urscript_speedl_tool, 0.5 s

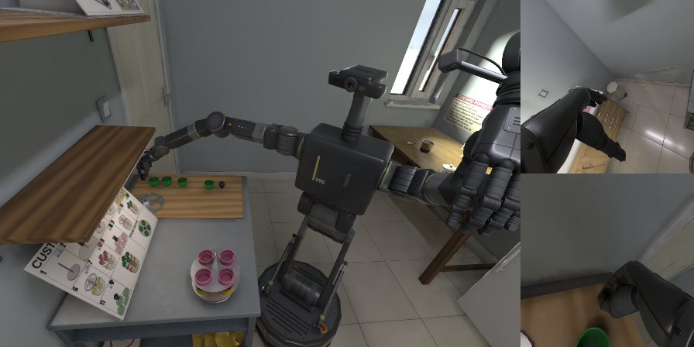R -546 747 1011, -15 96 -22, -83 -1 55, 7, tips 15 32 124, 15 63 125, 7 44 69, -10 40 61, -21 40 55. L 316 203 274, 0 100 0, 56 0 83, 96, tips 15 12 123, 21 -106 124, 4 -106 125, -13 -107 122, -28 -104 102. Base. Camera 783, 5 56 83, 100 -9 0

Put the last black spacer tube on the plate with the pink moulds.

speedl(in_tool([0.031, -0.034, -0.040, 0.02, 0.00, -0.01]), a=5) # right
rq_move(255) # right
set_thumb([0.000, 0.000, 0.000]) # right
set_index([0.000, 0.000, 0.000]) # right
set_middle([0.000, 0.000, -0.010]) # right
set_ring([0.000, 0.001, -0.006]) # right
set_little([0.000, 0.002, -0.006]) # right
speedl(in_tool([0.000, 0.000, 0.000, 0.00, 0.00, 0.00]), a=5) # left
rq_move(0) # left
set_thumb([0.000, 0.000, 0.000]) # left
set_index([0.000, 0.000, 0.000]) # left
set_middle([0.000, 0.000, 0.000]) # left
set_ring([0.000, 0.000, 0.000]) # left
set_little([0.000, 0.000, 0.000]) # left
set_base([0.000, 0.000, 0.000])
